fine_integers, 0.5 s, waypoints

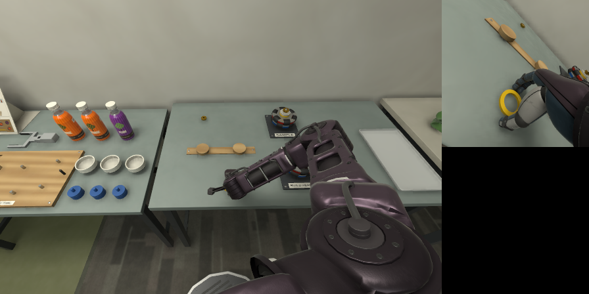R 414 -255 12, 0 0 -100, 87 -50 0, 57, tips 13 4 104, 20 74 105, 5 74 105, -8 34 55, -18 33 50. Base. Head -31 50. Camera 116 -42 689, 55 -33 -77, -51 -86 0
41412,-25493,1167,27178,15709,24,5748,1255,405,10442,1964,7449,10519,511,7377,10486,-801,3372,5528,-1783,3261,4969,0,0,0,-5367,8737

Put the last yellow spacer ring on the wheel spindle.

41363,-25486,972,27219,15748,-16,3211,1263,1306,10443,1961,6482,10519,503,6788,10526,-807,3396,5463,-1772,3272,4966,1,-3,0,-5364,8737
